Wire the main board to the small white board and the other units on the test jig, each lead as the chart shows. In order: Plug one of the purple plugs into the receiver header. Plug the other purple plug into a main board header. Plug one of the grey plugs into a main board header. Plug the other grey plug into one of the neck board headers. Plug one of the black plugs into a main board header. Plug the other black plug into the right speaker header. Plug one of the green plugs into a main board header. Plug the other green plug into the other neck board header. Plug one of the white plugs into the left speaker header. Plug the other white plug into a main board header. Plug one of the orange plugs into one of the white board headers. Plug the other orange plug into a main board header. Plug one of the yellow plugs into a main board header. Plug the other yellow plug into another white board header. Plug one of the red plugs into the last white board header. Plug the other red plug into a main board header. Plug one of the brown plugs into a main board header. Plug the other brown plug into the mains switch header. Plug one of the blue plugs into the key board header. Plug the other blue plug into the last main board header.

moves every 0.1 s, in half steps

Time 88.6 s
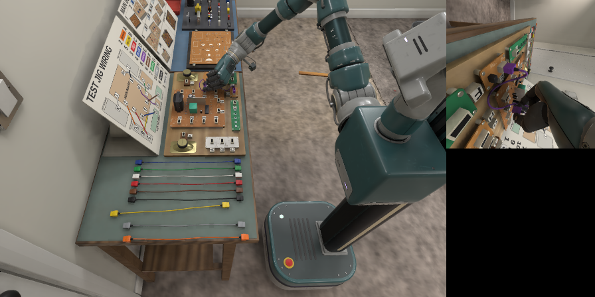C555 R487679449417555497502499400003t515534624i516559625m507545563r490542556l478542551e575590455

R499506498499500503500
R500506500498500504500
R500506500498500504500
hold
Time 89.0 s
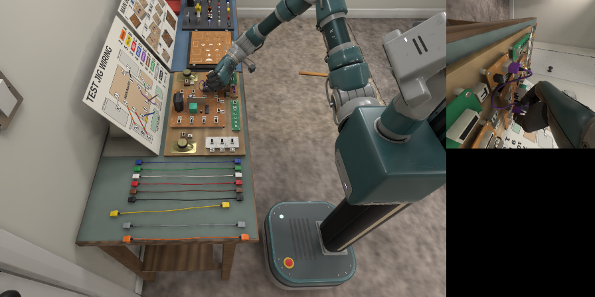C555 R486681449415553497503498400003t515534624i516559625m507545563r490542556l478542551e575592456

hold
hold
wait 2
R502500496
R502502496
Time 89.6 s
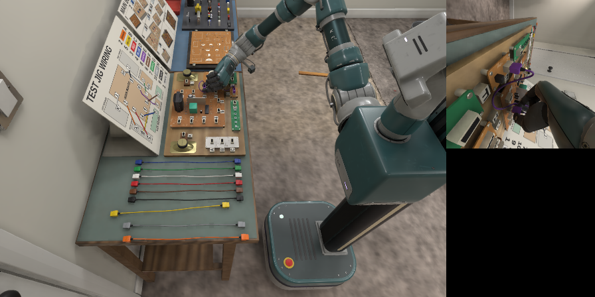C555 R486681449415553497503498400003t515534624i516559625m507545563r490542556l478542551e575592456

hold
hold
Rt503528489i506472487r499501500
hold
hold
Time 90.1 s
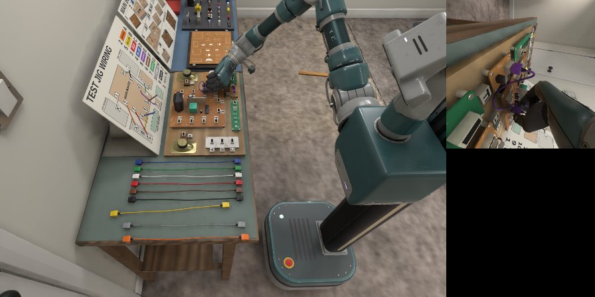C555 R486682449415553497503498400002t515534624i516559626m507545563r490543556l478542551e575593457

R501500497
hold
R502502499
hold
